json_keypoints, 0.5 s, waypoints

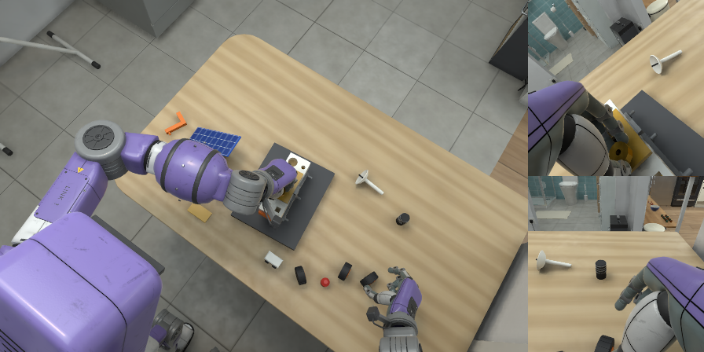R 509 -319 86, 17 48 -86, 94 -34 0, 38, tips 15 11 125, 15 83 126, 6 43 74, -10 40 66. L 546 -10 119, -1 -1 -100, -99 10 1, 16, tips 14 -30 124, 24 -61 126, 6 -61 125, -10 -42 57. Base. Camera 271 -150 1058, 28 19 -94, 58 -82 0
{"right": {"points": [488.9, -377.1, 188.9, 482.3, -309.6, 85.8, 536.6, -329.3, 85.6], "thumb": [14.9, 10.5, 124.7], "index": [15.1, 83.1, 125.7], "middle": [6.4, 43.5, 73.7], "ring": [-9.8, 40.3, 66.0]}, "left": {"points": [547.3, -8.9, 238.5, 528.4, -7.7, 118.7, 564.2, -11.4, 118.4], "thumb": [13.7, -30.1, 124.2], "index": [24.3, -61.5, 125.9], "middle": [6.4, -60.7, 125.3], "ring": [-9.8, -41.8, 56.5]}, "base": [0.0, 0.0, 0.000]}

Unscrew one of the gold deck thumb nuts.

{"right": {"points": [489.1, -377.3, 188.9, 482.4, -309.6, 85.8, 536.9, -329.3, 85.6], "thumb": [14.8, 10.6, 124.7], "index": [15.3, 83.3, 125.7], "middle": [6.4, 43.5, 73.8], "ring": [-9.8, 40.6, 65.6]}, "left": {"points": [546.4, -11.2, 238.0, 526.8, -9.4, 118.0, 566.3, -11.6, 118.1], "thumb": [14.2, -28.0, 124.5], "index": [24.4, -63.9, 126.2], "middle": [6.5, -63.2, 125.4], "ring": [-9.8, -41.0, 57.3]}}
